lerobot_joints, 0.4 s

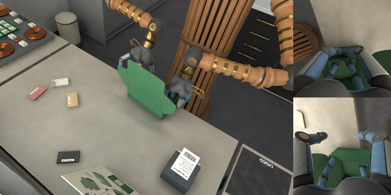R joints 50 68 -114 129 30 -90 -32, 580 -154 77, 46 -10 -88, -39 87 -30, 125, tips 0 -74 179, 73 0 179, 20 71 177, -54 7 178. L joints 47 62 -102 116 50 -89 -72, 595 116 58, 18 0 -98, 79 60 14, 7, tips 0 10 175, 9 0 175, -7 -16 177, -17 -5 177. Torso joints 463. Base. Camera 1225 289 871, -56 -29 -78, -57 82 10
{"right_j1.pos": 50.1, "right_j2.pos": 67.9, "right_j3.pos": -114.4, "right_j4.pos": 128.6, "right_j5.pos": 29.5, "right_j6.pos": -89.9, "right_j7.pos": -32.1, "right_grip.pos": 64, "right_thumb_x.pos": 0.0, "right_thumb_y.pos": -73.9, "right_thumb_z.pos": 178.7, "right_index_x.pos": 73.4, "right_index_y.pos": 0.2, "right_index_z.pos": 178.6, "right_middle_x.pos": 20.2, "right_middle_y.pos": 70.6, "right_middle_z.pos": 177.1, "right_ring_x.pos": -54.2, "right_ring_y.pos": 6.8, "right_ring_z.pos": 177.8, "left_j1.pos": 46.8, "left_j2.pos": 61.8, "left_j3.pos": -102.1, "left_j4.pos": 115.9, "left_j5.pos": 49.9, "left_j6.pos": -88.9, "left_j7.pos": -71.6, "left_grip.pos": 3, "left_thumb_x.pos": 0.0, "left_thumb_y.pos": 10.2, "left_thumb_z.pos": 175.1, "left_index_x.pos": 9.2, "left_index_y.pos": -0.2, "left_index_z.pos": 175.2, "left_middle_x.pos": -7.2, "left_middle_y.pos": -16.2, "left_middle_z.pos": 177.3, "left_ring_x.pos": -17.3, "left_ring_y.pos": -5.1, "left_ring_z.pos": 176.9, "t1.pos": 463.1, "forward.pos": 0.0, "left.pos": 0.0, "turn_left.pos": 0.0}

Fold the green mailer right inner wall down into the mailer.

{"right_j1.pos": 49.3, "right_j2.pos": 67.8, "right_j3.pos": -113.9, "right_j4.pos": 128.2, "right_j5.pos": 30.3, "right_j6.pos": -91.0, "right_j7.pos": -31.9, "right_grip.pos": 54, "right_thumb_x.pos": 0.0, "right_thumb_y.pos": -74.0, "right_thumb_z.pos": 178.7, "right_index_x.pos": 73.8, "right_index_y.pos": 0.2, "right_index_z.pos": 178.6, "right_middle_x.pos": 10.9, "right_middle_y.pos": 62.0, "right_middle_z.pos": 177.3, "right_ring_x.pos": -62.8, "right_ring_y.pos": 3.8, "right_ring_z.pos": 178.2, "left_j1.pos": 46.8, "left_j2.pos": 61.8, "left_j3.pos": -102.3, "left_j4.pos": 115.4, "left_j5.pos": 49.6, "left_j6.pos": -89.0, "left_j7.pos": -71.6, "left_grip.pos": 0, "left_thumb_x.pos": 0.0, "left_thumb_y.pos": -4.0, "left_thumb_z.pos": 165.4, "left_index_x.pos": -13.7, "left_index_y.pos": -0.1, "left_index_z.pos": 159.0, "left_middle_x.pos": -0.5, "left_middle_y.pos": 12.8, "left_middle_z.pos": 158.2, "left_ring_x.pos": 10.5, "left_ring_y.pos": -0.1, "left_ring_z.pos": 158.5, "t1.pos": 463.1, "forward.pos": 0.0, "left.pos": 0.1, "turn_left.pos": 0.0}
